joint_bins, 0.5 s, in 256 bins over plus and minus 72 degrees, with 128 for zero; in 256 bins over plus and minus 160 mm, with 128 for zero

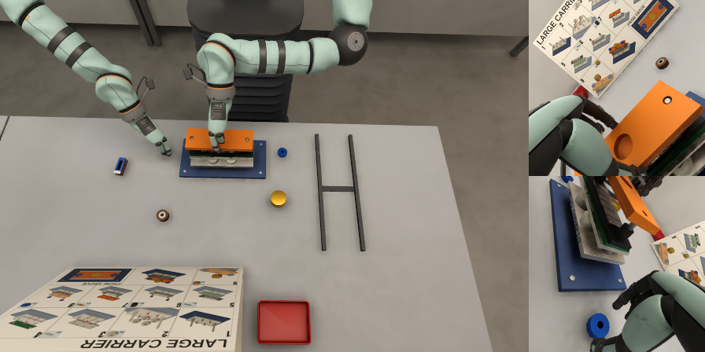R joints 54 65 -94 104 35 -24 57, 409 -225 33, 0 0 -100, 77 64 0, 27, tips 13 12 104, 13 66 106, 5 36 63. L joints 52 12 -67 93 50 -111 115, 428 -58 118, 0 1 -100, -100 1 0, 34, tips 13 -7 105, 13 -70 106, 6 -38 52. Torso joints 397. Base. Camera 814 41 792, -39 2 -92, -1 100 3

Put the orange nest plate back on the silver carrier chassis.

128 128 128 128 128 128 128 85 128 128 128 128 128 128 128 128 128 128 128 128 127 128 129 128 60 128 128 128 128 128 128 128 128 128 128 128 128 128
